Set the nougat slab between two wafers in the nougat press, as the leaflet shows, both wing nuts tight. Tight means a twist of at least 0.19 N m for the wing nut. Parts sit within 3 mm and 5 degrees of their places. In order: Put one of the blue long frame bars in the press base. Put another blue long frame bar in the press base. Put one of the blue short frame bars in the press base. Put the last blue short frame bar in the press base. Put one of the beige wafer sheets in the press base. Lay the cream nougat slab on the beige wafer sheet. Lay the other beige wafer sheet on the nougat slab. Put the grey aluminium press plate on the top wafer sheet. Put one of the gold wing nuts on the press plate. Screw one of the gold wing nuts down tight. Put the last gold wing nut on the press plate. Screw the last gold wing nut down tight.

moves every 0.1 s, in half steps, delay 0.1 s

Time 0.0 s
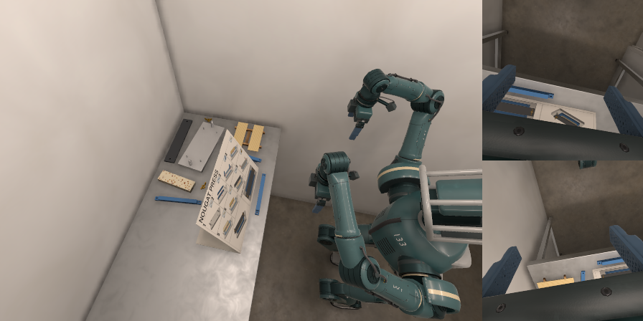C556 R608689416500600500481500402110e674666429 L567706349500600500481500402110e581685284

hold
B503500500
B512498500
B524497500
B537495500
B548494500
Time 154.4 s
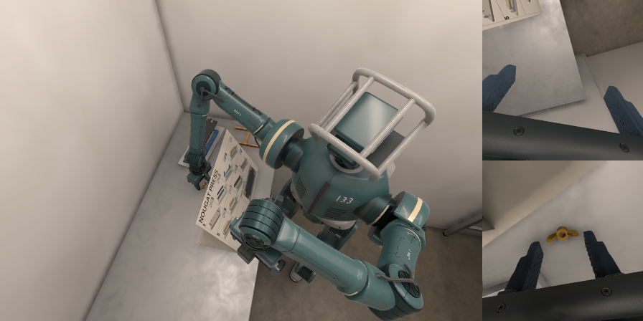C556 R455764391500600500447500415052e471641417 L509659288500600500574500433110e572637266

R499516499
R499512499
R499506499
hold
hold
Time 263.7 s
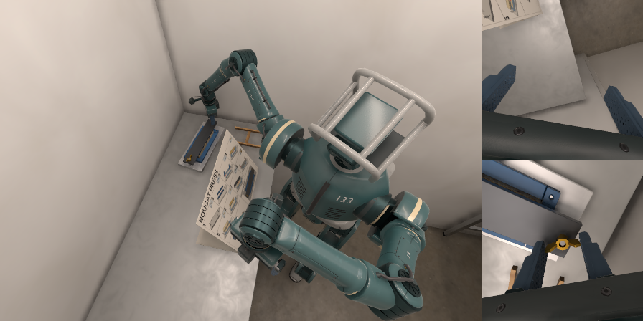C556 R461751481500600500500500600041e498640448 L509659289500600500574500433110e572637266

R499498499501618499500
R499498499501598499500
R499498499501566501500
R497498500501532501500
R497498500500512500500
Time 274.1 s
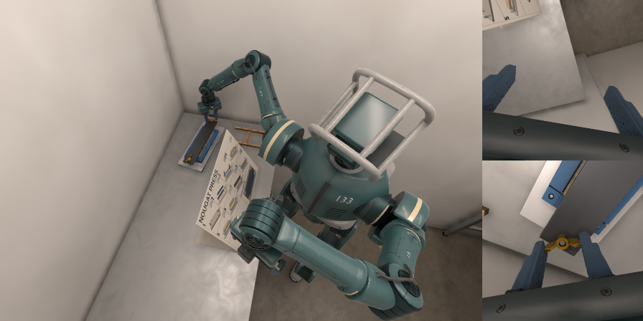C556 R461752481500600500403500475041e513648459 L509659288500600500574500433110e572637266

R499500499500618500500
R497500497500616500500
R497500497501618501500
R494500498501618501500
R494500498500618500500
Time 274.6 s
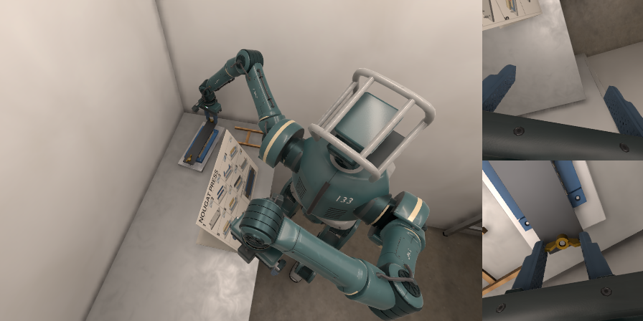C556 R461752481501600500438500578041e505643453 L509659288500600500574500433110e572637266

R496500499500618500500
R496500499501620501500
R496500499501618501500
R494500500501618501500
R494500500501616501500
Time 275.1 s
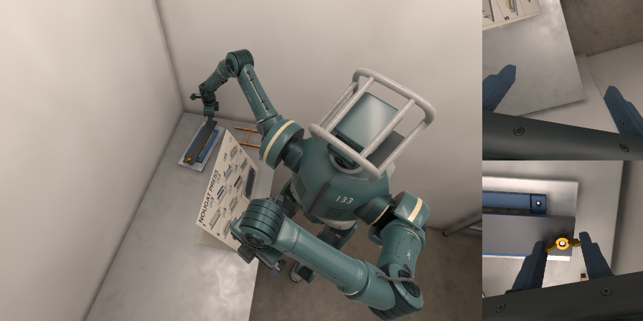C556 R461752481501600500527500596041e496640446 L509659288500600500574500433110e572637266

R496500502501590501500
R496500502501556501500
R496500502501526501500
hold
hold
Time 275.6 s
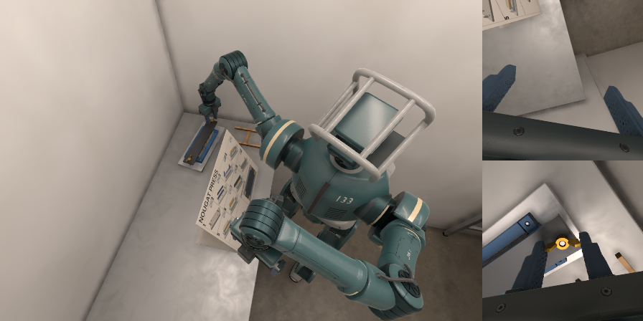C556 R461752481500600500567500574041e492640443 L509659288500600500574500433110e572637266

R500500500500500500500
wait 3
R500500500500500500514
R500500500500500500510
hold
hold
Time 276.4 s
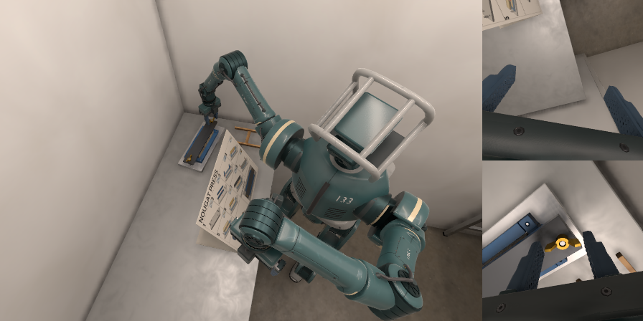C556 R461752481500600500568500574051e492640443 L509659288500600500574500433110e572637266

hold
R499500501500492500500
R496500502500480500500
R497500500500452500500
R500500500500416500500
R501500499500392500500
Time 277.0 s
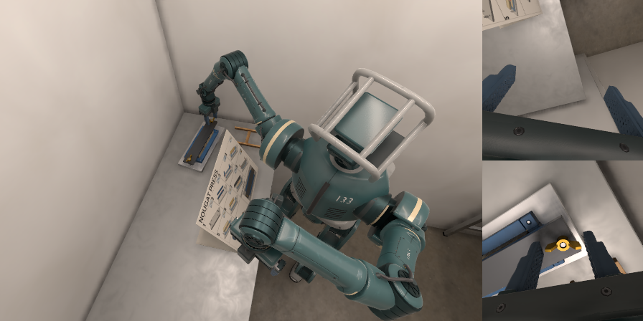C556 R460752481500600500539500592051e495640446 L509659288500600500574500433110e572637266

R501498499500384500500
R500498500500384500500
R501500501500382500500
R501502501500384500500
R500500500500384500500
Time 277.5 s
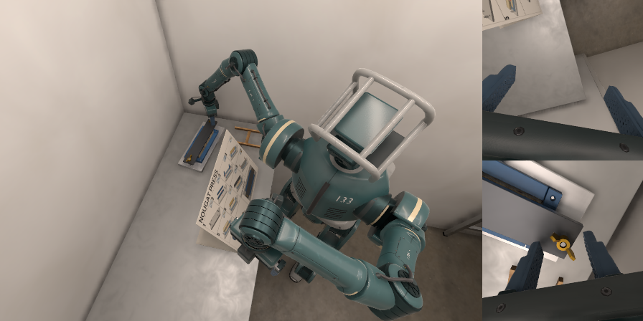C556 R461752481500600500448500586051e504643452 L509659288500600500574500433110e572637266

R500500500500384500500
R499500499500384500500
R500500500500382500500
R500500500500384500500
R500498500500384500500
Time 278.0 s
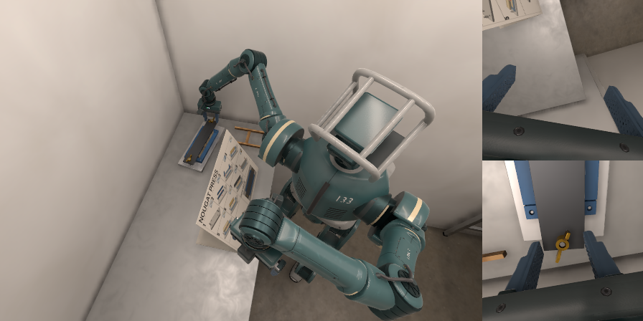C556 R461752481500600500400500498051e513648458 L509659288500600500574500433110e572637266

R500498500501384499500
R499498499501404499500
R500500500499438499500
R500500500499472499500
R501500501500490500500
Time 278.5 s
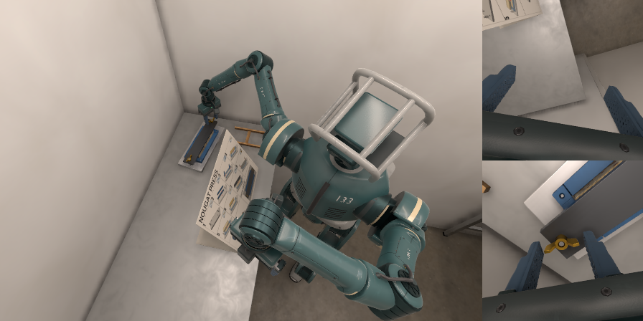C556 R461751481500600500431500427051e517652461 L509659288500600500574500433110e572637266

hold
R500500500500500500460
R499500499500500500460
R499500499500500500460
R499500499500500500490
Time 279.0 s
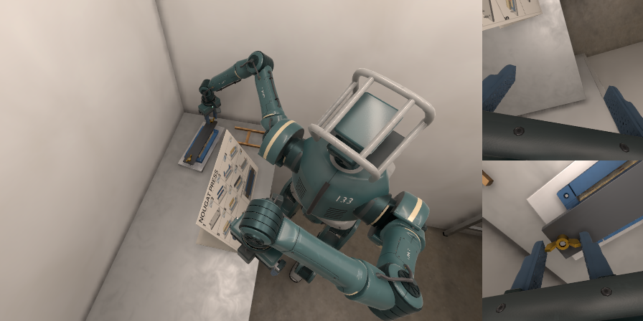C556 R461751481500600500433500426041e518652461 L509659288500600500574500433110e572637266

R499500499500502500490
R499500499500508500490
R499502499500518500500
R499502499500538500500
R497502500500560500500
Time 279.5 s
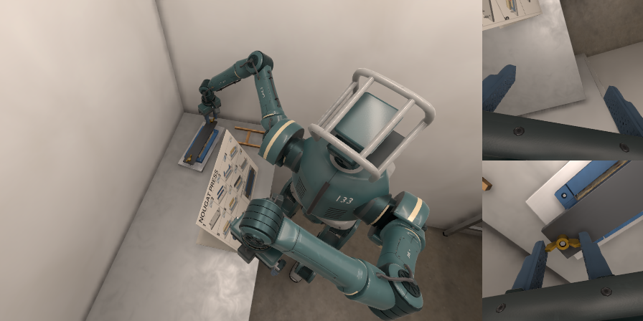C556 R461751481500600500423500436041e517651460 L509659288500600500574500433110e572637266

R497502500500580500500
R499504499500592500500
R500504500501596501500
R500504500501598501500
R500504500500598500500
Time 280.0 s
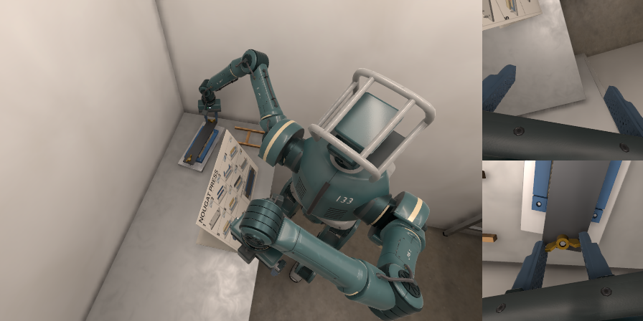C556 R461751481500600500400500509041e511646457 L509659288500600500574500433110e572637266

R500504500500598500500
R500502500500592500500
R500502500500584500500
R499504501500574500500
R499504501500560500500
